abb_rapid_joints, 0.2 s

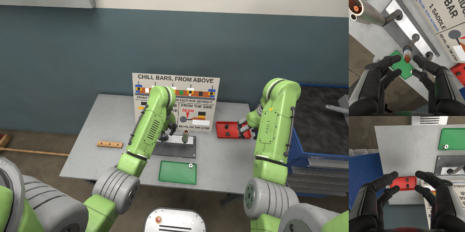R joints 13 -25 90 48 119 149 16, 464 -283 1042, 0 0 -100, -1 100 0, 35, tips 18 -26 146, 18 26 146, -18 26 146, -18 -25 146. L joints -17 -21 76 52 127 138 -78, 465 80 982, 0 0 -100, 73 -68 -1, 24, tips 19 20 147, 18 -20 146, -18 -20 147, -18 20 147. Torso joints 811. Base. Head 5 55. Camera 105 5 1647, 57 5 -82, 9 -100 0
T_ROB_R: MoveAbsJ [12.7,-25.2,90.2,48.2,119.3,148.9,16.0], vmax, fine, tool0;
T_ROB_R: g_MoveTo 35.5;
T_ROB_R: Set_thumb [18.3,-25.5,146.0];
T_ROB_R: Set_index [18.4,26.0,146.2];
T_ROB_R: Set_middle [-18.4,25.8,146.5];
T_ROB_R: Set_ring [-18.4,-25.1,146.2];
T_ROB_L: MoveAbsJ [-17.2,-20.6,76.1,52.4,127.0,138.4,-78.5], vmax, fine, tool0;
T_ROB_L: g_MoveTo 24.3;
T_ROB_L: Set_thumb [18.6,20.3,146.9];
T_ROB_L: Set_index [18.4,-20.0,146.4];
T_ROB_L: Set_middle [-18.4,-19.6,147.1];
T_ROB_L: Set_ring [-18.4,20.2,147.0];
Set_torso [811.5];
Set_base [0.0,0.0,0.0];
Set_head [4.9,54.9];

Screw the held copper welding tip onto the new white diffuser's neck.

T_ROB_R: g_MoveTo 35.6;
T_ROB_R: Set_thumb [18.3,-25.6,146.0];
T_ROB_R: Set_index [18.4,25.8,145.9];
T_ROB_R: Set_middle [-18.4,25.9,146.4];
T_ROB_R: Set_ring [-18.4,-25.3,146.2];
T_ROB_L: MoveAbsJ [-17.1,-19.2,73.9,53.9,126.7,139.5,-69.8], vmax, fine, tool0;
T_ROB_L: g_MoveTo 24.4;
T_ROB_L: Set_index [18.4,-19.5,146.4];
T_ROB_L: Set_middle [-18.4,-19.7,147.1];
T_ROB_L: Set_ring [-18.4,20.3,146.9];
Set_base [0.1,0.0,0.0];
Set_head [5.0,54.9];
